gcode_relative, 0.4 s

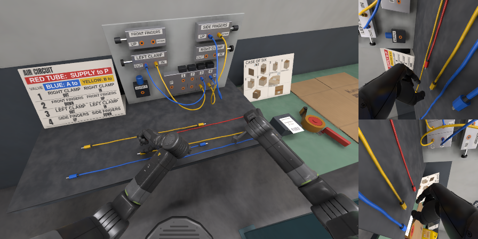R 546 -385 56, 21 -68 -71, 97 24 6, 10, tips 15 29 125, 15 65 126, 6 44 74, -10 40 66, -22 39 60. L 414 160 55, -13 70 -70, -97 -23 -6, 11, tips 15 -28 124, 15 -65 125, 6 -44 75, -10 -40 66, -21 -39 60. Base. Head 0 48. Camera 71 -2 619, 67 0 -74, 0 -100 0

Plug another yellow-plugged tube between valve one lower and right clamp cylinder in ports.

T1 G91 G1 X0.7 Y0.6 Z-32.1 A-0.4 B0.1 C0.5 S10.1
T2 G91 G1 X0.6 Y1.2 Z-32.6 A-0.4 B0.0 C0.1 S10.8
